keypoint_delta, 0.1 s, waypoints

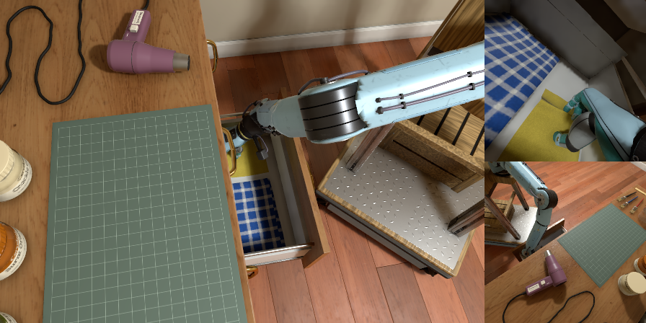R -1 1064 513, -1 100 0, -99 -1 -17, 27, tips 15 17 124, 14 76 126, 6 43 74, -10 40 66, -21 39 59. Camera 1425, 4 90 42, 100 -5 0

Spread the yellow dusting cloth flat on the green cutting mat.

R501504501484500496518500502t501504501i501494500m500500500r500500500l501500500
